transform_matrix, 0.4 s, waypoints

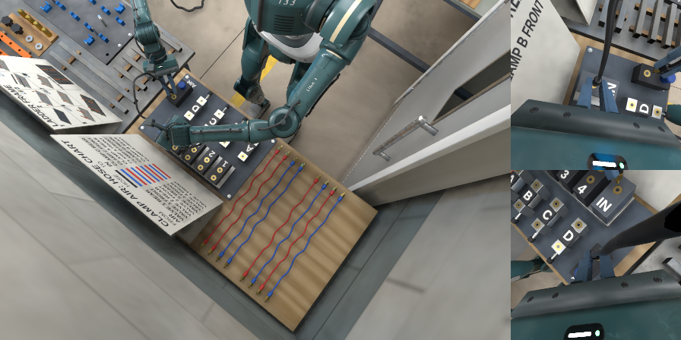R 428 -193 96, 33 48 -81, 82 -57 -1, 14. L 558 -112 107, 5 -61 -79, -100 -9 1, 14. Base. Camera 640 366 1208, -15 -12 -98, -62 79 0
right matrix: 0.467 0.821 0.328 0.428 0.666 -0.570 0.480 -0.193 0.582 -0.006 -0.813 0.096; gripper: 0.014
left matrix: 0.076 -0.996 0.052 0.558 -0.788 -0.091 -0.609 -0.112 0.611 0.005 -0.791 0.107; gripper: 0.014
base: 0.000 0.000 0.000

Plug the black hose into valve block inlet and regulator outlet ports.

right matrix: 0.466 0.821 0.328 0.427 0.667 -0.570 0.479 -0.193 0.581 -0.005 -0.814 0.093; gripper: 0.000
left matrix: 0.076 -0.996 0.054 0.559 -0.788 -0.093 -0.609 -0.114 0.611 0.004 -0.791 0.102; gripper: 0.000
